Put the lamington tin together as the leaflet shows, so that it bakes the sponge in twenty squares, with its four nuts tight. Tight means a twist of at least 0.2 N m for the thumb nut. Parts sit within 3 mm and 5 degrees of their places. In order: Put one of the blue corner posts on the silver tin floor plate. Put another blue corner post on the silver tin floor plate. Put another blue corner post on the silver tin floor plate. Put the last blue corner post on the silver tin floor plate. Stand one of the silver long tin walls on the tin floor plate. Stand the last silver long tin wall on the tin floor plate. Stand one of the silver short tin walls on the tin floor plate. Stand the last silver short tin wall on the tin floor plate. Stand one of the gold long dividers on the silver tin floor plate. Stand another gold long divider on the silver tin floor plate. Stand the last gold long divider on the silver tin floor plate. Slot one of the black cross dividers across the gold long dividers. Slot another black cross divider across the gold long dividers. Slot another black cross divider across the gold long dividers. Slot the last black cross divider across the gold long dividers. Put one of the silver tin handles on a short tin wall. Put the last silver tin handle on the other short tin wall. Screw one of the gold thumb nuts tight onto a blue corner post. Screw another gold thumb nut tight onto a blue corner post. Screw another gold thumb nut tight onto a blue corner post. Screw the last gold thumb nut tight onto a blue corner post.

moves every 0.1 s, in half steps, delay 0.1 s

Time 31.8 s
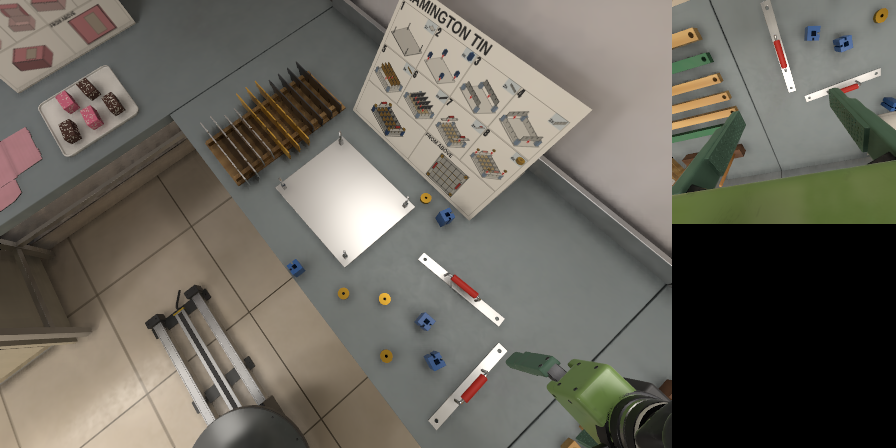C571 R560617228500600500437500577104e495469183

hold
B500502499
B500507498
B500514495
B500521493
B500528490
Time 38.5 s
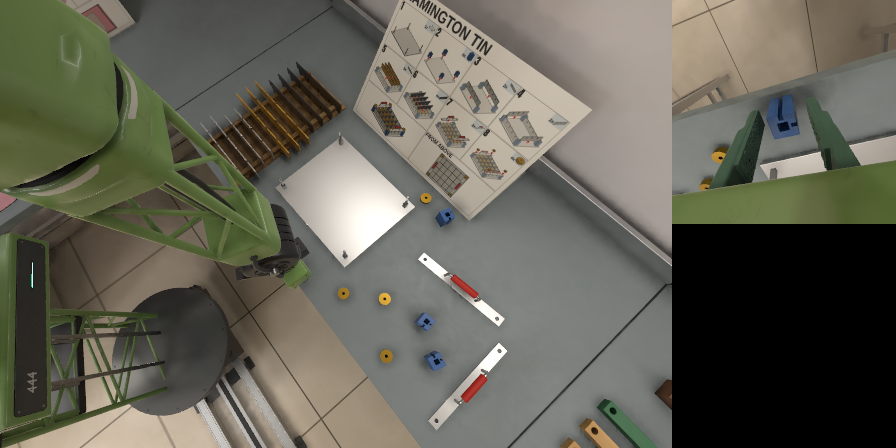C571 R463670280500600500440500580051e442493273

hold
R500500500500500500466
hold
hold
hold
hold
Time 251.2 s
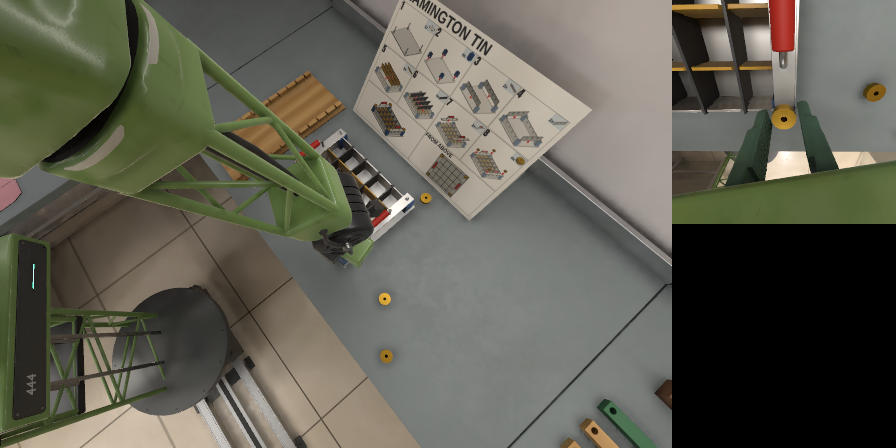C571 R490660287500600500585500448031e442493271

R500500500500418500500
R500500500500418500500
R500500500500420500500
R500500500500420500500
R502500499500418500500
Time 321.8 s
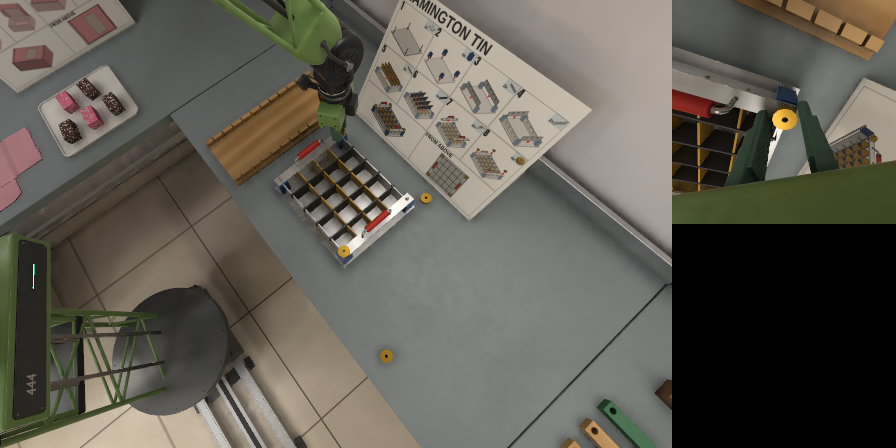C571 R488660362500600500520500598032e430507318

R500500500500418500500
R500500500500418500500
R500498500500418500500
R500500500500418500500
R500500500500418500500
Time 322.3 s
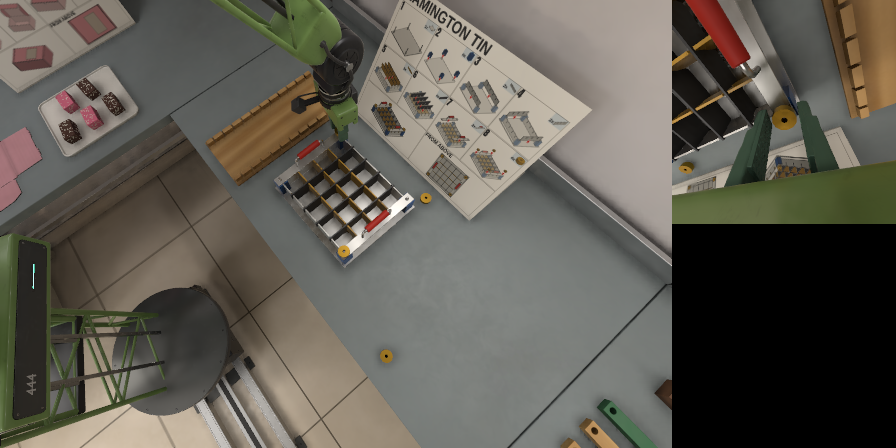C571 R488660362500600500440500580032e430507318

R500500500500416500500
R500500500500416500500
R500500500500418500500
R500500500500418500500
R500500500500418500500
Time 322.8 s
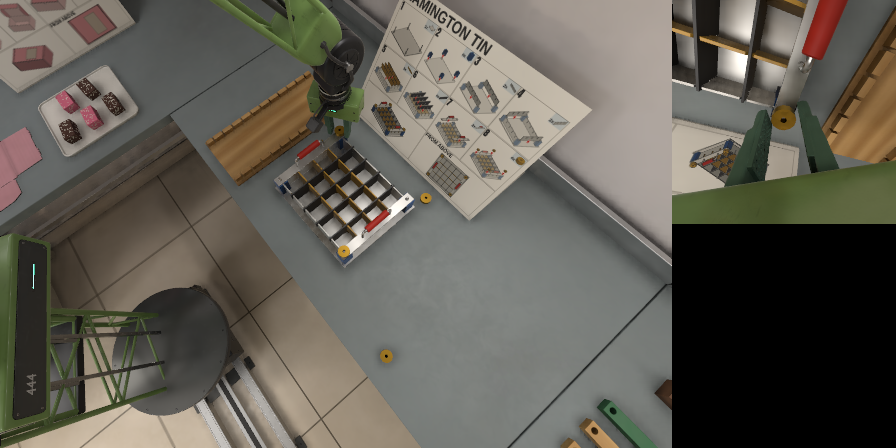C571 R488660362500600501401500516032e430507317

R500500500500418500500
R500500500500416500500
R500500500500416500500
R500500500500418500500
R500500500500418500500
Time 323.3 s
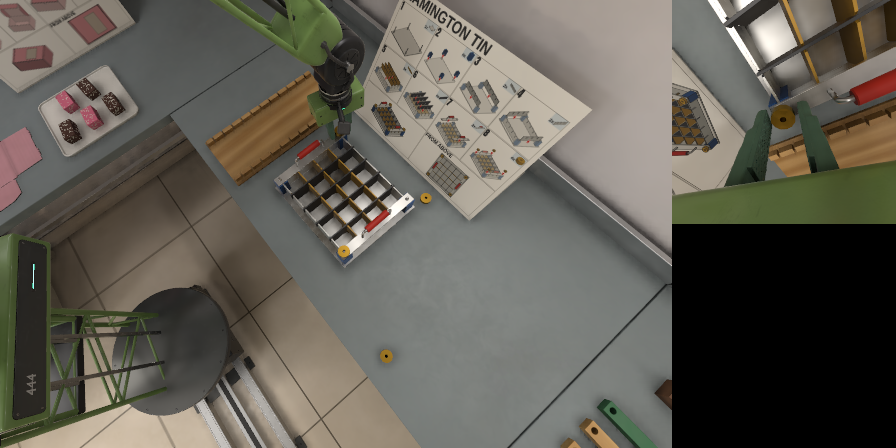C571 R488660362499600500418500442032e430507317

R500500500500418500500
R500500500500418500500
R500500500500416500500
R500500500500416500500
R500500500500418500500
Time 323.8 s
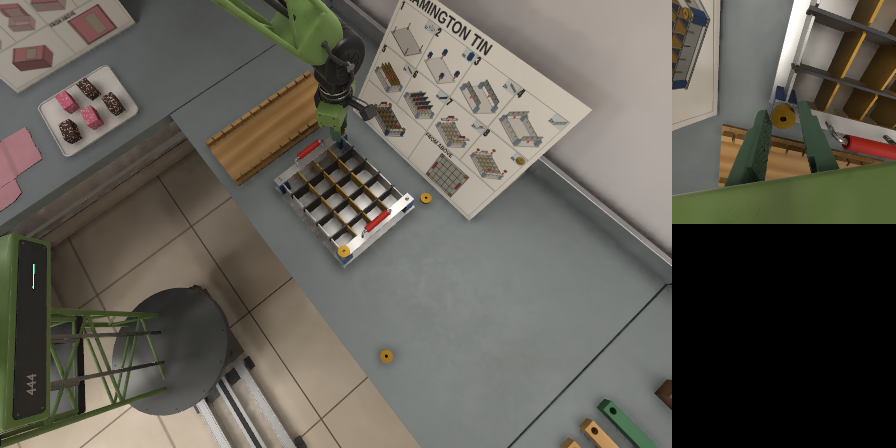C571 R488660362499600500482500402032e430507318

R500502500500420500500
R500500500502428499500
R500500500502444499500
R500500500500470500500
R500500500500490500500
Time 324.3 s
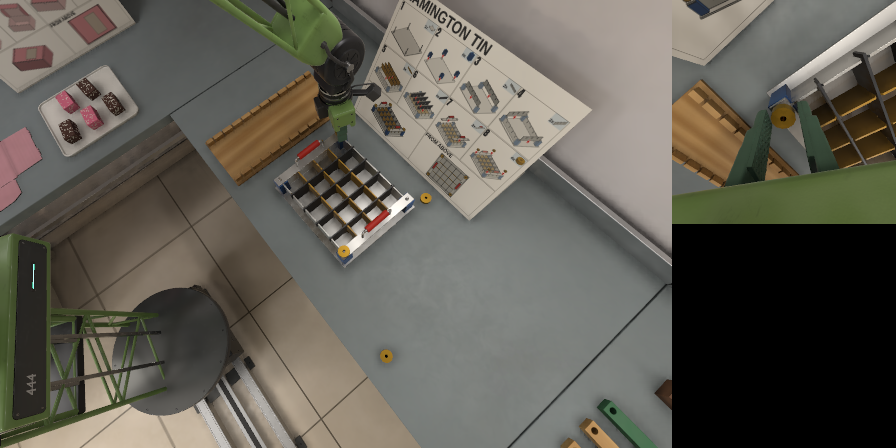C571 R488660362500600500536500407032e430507317

hold
hold
hold
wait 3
R500502500
hold
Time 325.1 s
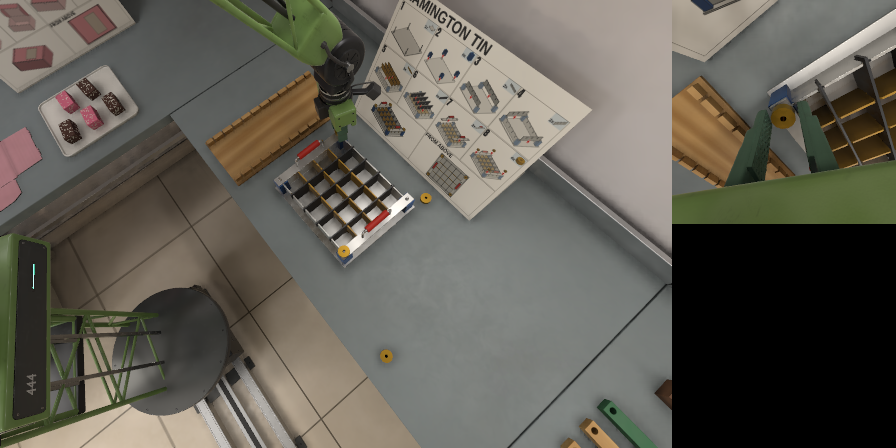C571 R488660362500600500537500407032e430507317

hold
hold
R500500500500500500482
hold
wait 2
R500500500
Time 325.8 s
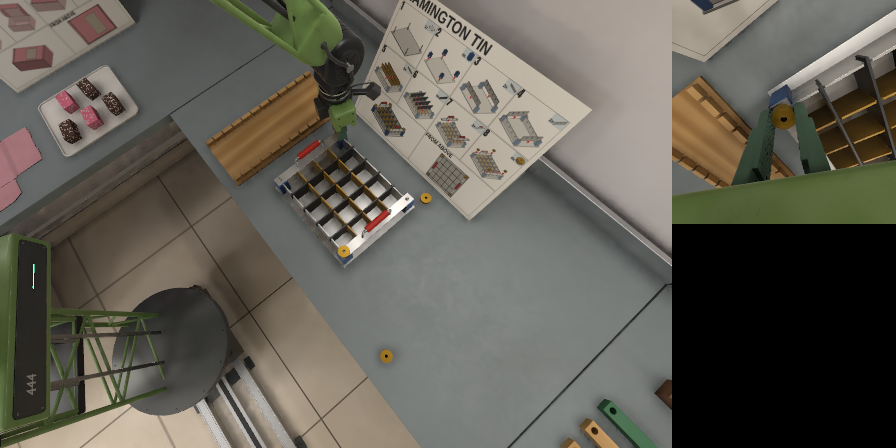C571 R488660362500600500537500407024e430507318

hold
hold
hold
R500500500500524500500
R500500500500552500500
R500500500500570500500
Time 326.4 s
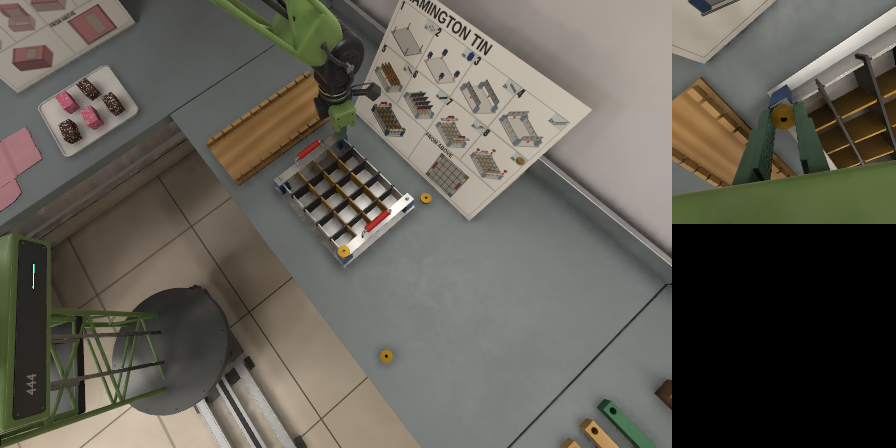C571 R488660362500600500531500405023e430507318

R500500500500576500500
R500500500500580500500
R500500500500582500500
R500498500500582500500
R500498500500580500500
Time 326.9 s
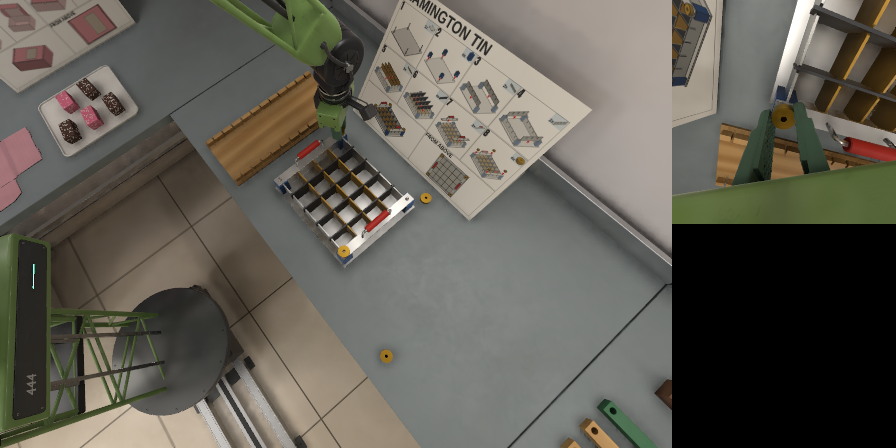C571 R488660362500600500455500411023e430507318

R499498498500580500500
R499498498500582500500
R499498498500582500500
R499498498500582500500
R499498498500582500500
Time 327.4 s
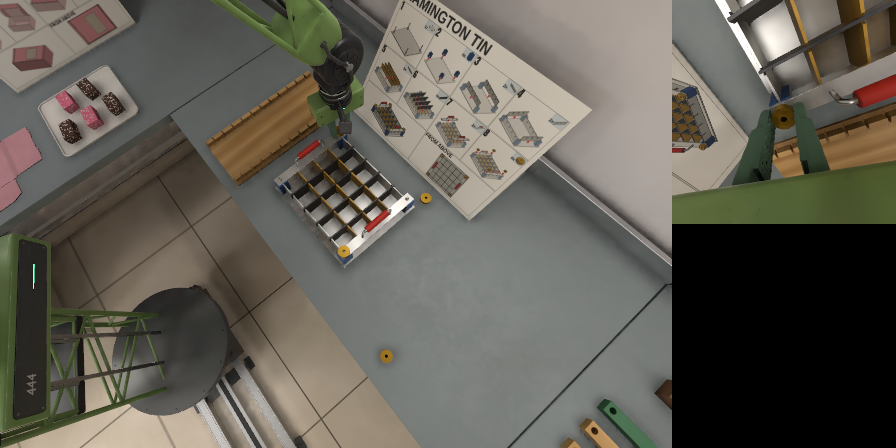C571 R488660362500600500406500465023e430507318

R499498498500582500500
R499500498501580502500
R499500498501580502500
R499500498500582500500
R498500497500582500500
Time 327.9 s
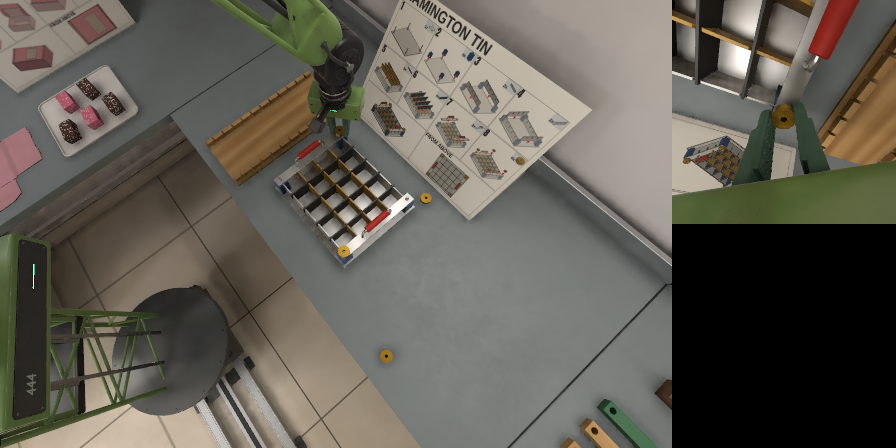C571 R488660362500600500405500532023e430507318

R498498497500582500500
R497498499500582500500
R497498499500580500500
R497498499500580500500
R496498498500582500500
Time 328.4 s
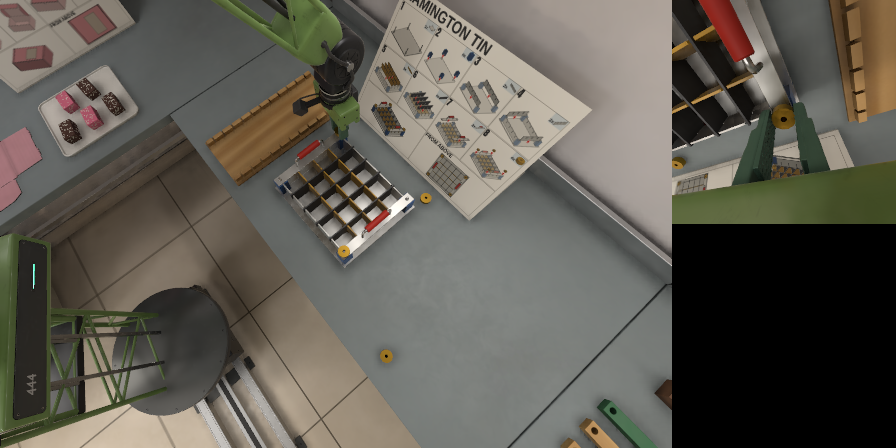C571 R488660362501600500453500588023e430507318

R496498498500582500500
R497498499500580500500
R497498499501580502500
R497498499501582502500
R497498499500582500500
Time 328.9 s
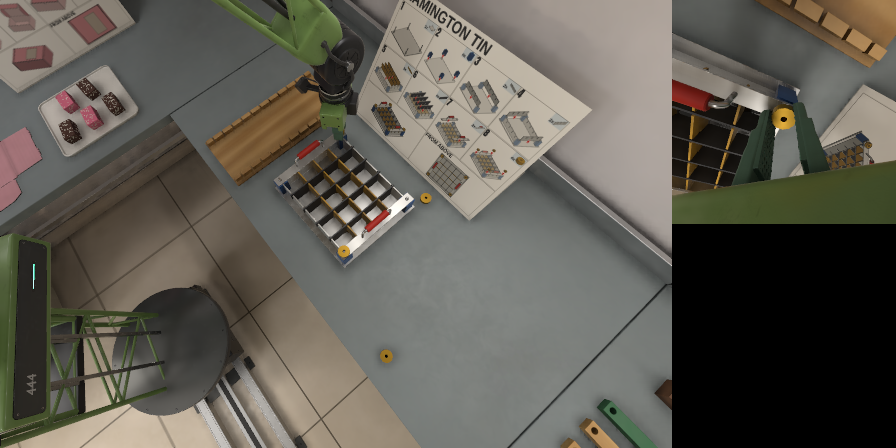C571 R488660362500600500534500594023e430507318

R498498501500582500500
R498498501500580500500
R498498501500580500500
R498498501500582500500
R498498501500584500500
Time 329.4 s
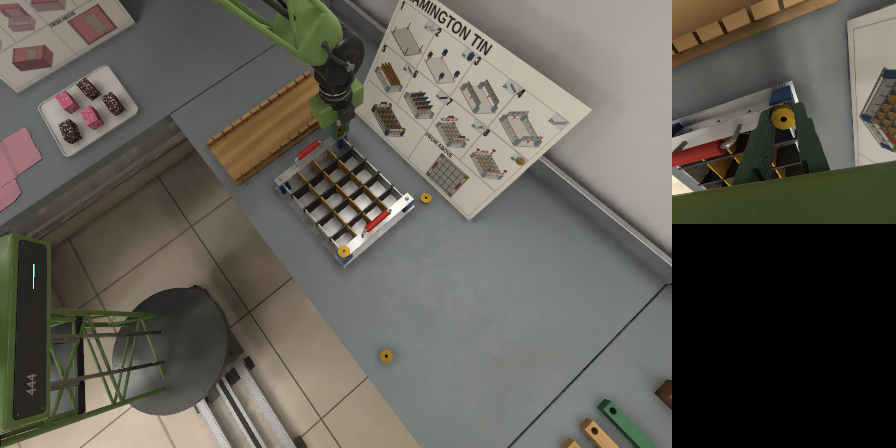C571 R488660362500600499589500545023e430508318

R498498501500584500500
R498498501500584500500
R498498501500584500500
R498498501500582500500
R498498501500574500500
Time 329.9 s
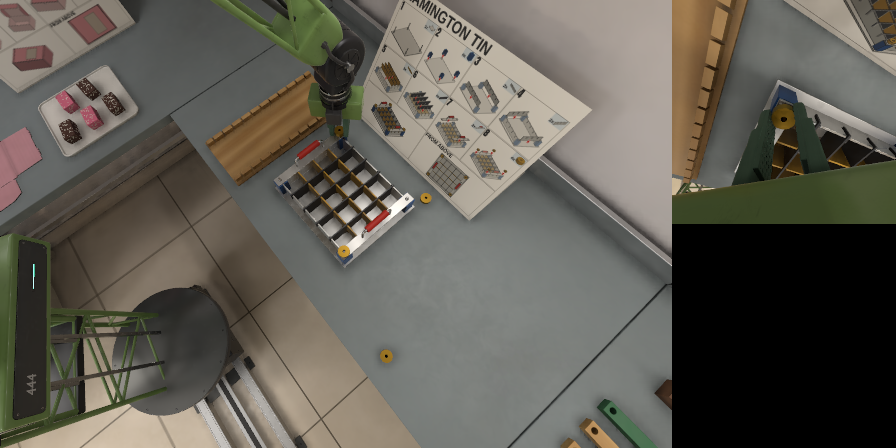C571 R488661362500600500595500470023e430508318

R500496500500560500500
R501496502500534500500
hold
hold
R501496502500500500515
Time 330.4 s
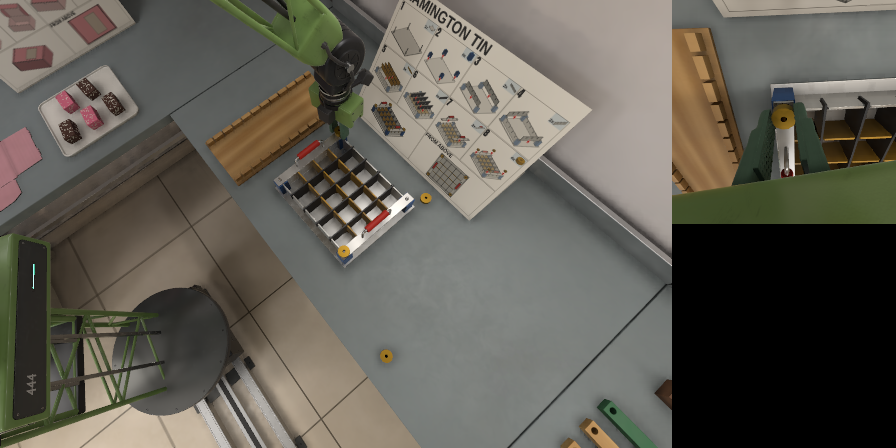C571 R488661362500600500579500438023e430508318

R500496500500500500508
R500498500
hold
hold
R500500500500490500500
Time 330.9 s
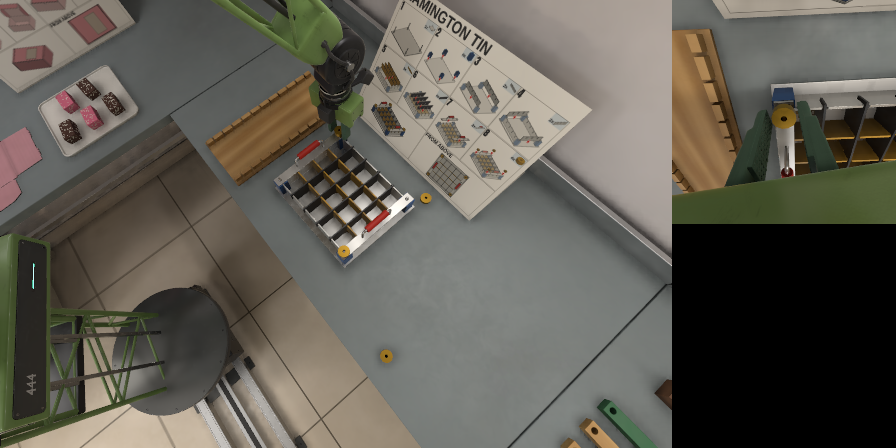C571 R488660362500600500579500438031e430507318

R500500500500474500500
R500502500500454500500
R500502500500434500500
R500500500500422500500
R500500500500418500500
